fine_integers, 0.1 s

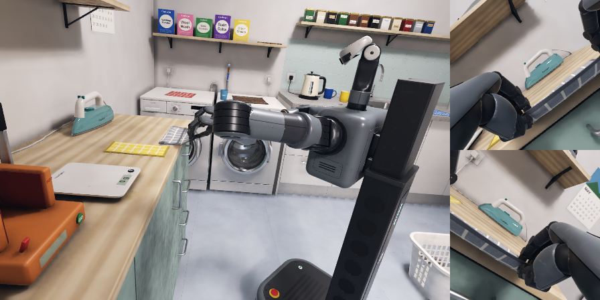R 655 190 935, 48 40 -78, 61 49 62, 0, tips 18 44 121, 25 59 124, 6 59 123, -13 56 121. L 532 317 937, 47 39 -79, -62 -49 -61, 0, tips 18 -44 121, 24 -58 124, 6 -58 124, -13 -55 121. Camera -252 971 1282, 63 -68 -36, -71 -70 9
65524,19034,93467,11751,24614,8645,0,1754,4421,12059,2458,5876,12368,560,5880,12346,-1333,5556,12101,53244,31741,93651,-22750,10877,-3582,0,1754,-4368,12096,2449,-5778,12354,560,-5805,12363,-1330,-5522,12119

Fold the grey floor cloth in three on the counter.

66486,20033,95103,12208,25622,6809,0,1858,5069,11794,2377,5391,12215,560,5626,12227,-1342,5550,12103,54280,32844,95243,-24251,11514,-2729,0,1837,-4972,11856,2349,-5072,12150,560,-5553,12273,-1330,-5423,12120
